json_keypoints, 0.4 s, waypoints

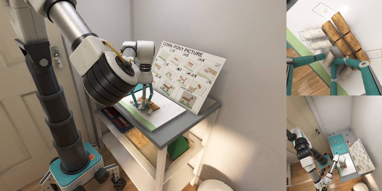R 300 -354 28, -11 -4 -99, 27 -96 1, 15, tips 0 -32 199, 5 1 199, -6 2 200. Base. Camera -180 -805 532, 61 57 -55, 68 -73 0
{"arm": {"points": [312.7, -349.3, 147.1, 295.2, -336.7, 27.7, 304.7, -370.7, 28.0], "thumb": [0.0, -31.5, 199.2], "index": [4.6, 1.4, 199.0], "middle": [-5.5, 1.8, 200.0]}, "base": [0.0, 0.0, 0.000]}

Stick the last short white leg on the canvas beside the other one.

{"arm": {"points": [312.8, -349.2, 146.0, 293.6, -330.6, 26.6, 306.5, -377.0, 27.0], "thumb": [0.0, -41.7, 200.4], "index": [8.0, 5.1, 198.9], "middle": [-8.3, 4.7, 199.0]}}
